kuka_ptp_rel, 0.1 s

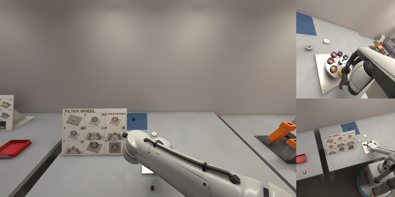R joints -44 -28 140 -65 89 80, 355 96 79, 0 -1 -100, 66 -76 1, 13, tips 25 43 154, 25 90 156, 9 64 89, -15 60 79, -31 60 73. Torso joints 384. Base. Camera 31 154 629, 88 -2 -47, -3 -100 0

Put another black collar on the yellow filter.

PTP_REL {A1 -0.02, A2 0.28, A3 0.42, A4 0.14, A5 -0.68, A6 0.74}
GRIP(0.0)
